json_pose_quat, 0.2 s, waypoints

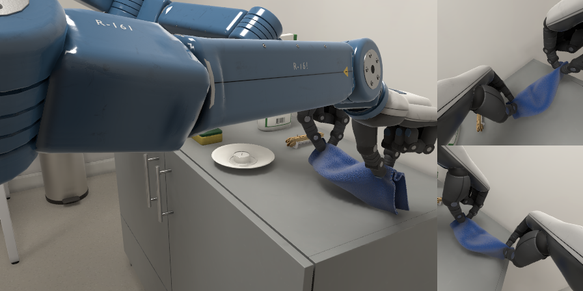R 709 -514 103, 29 10 -95, 95 12 30, 0, tips 22 55 175, 24 79 176, 9 64 89, -14 61 80, -31 59 72. L 729 -342 84, 9 -12 -99, -98 15 -11, 0, tips 22 -53 175, 23 -80 176, 10 -64 89, -14 -61 79, -31 -60 72. Camera 134 -970 412, 44 82 -37, 88 -47 0
{"right": {"position": [0.709, -0.514, 0.103], "rotation": [0.076, 0.652, 0.743, 0.133], "gripper": 0.000, "thumb": [0.022, 0.055, 0.175], "index": [0.024, 0.079, 0.176], "middle": [0.009, 0.064, 0.089], "ring": [-0.014, 0.061, 0.080], "little": [-0.031, 0.059, 0.072]}, "left": {"position": [0.729, -0.342, 0.084], "rotation": [0.004, 0.645, -0.760, 0.078], "gripper": 0.000, "thumb": [0.022, -0.053, 0.175], "index": [0.023, -0.080, 0.176], "middle": [0.010, -0.064, 0.089], "ring": [-0.014, -0.061, 0.079], "little": [-0.031, -0.060, 0.072]}}

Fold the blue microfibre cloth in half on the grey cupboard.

{"right": {"position": [0.732, -0.514, 0.124], "rotation": [0.049, 0.656, 0.745, 0.114], "thumb": [0.023, 0.063, 0.172], "index": [0.025, 0.071, 0.174], "ring": [-0.014, 0.062, 0.079]}, "left": {"position": [0.740, -0.336, 0.115], "rotation": [-0.018, 0.643, -0.760, 0.096], "thumb": [0.022, -0.060, 0.173], "index": [0.024, -0.072, 0.173], "ring": [-0.014, -0.062, 0.079], "little": [-0.030, -0.059, 0.072]}}
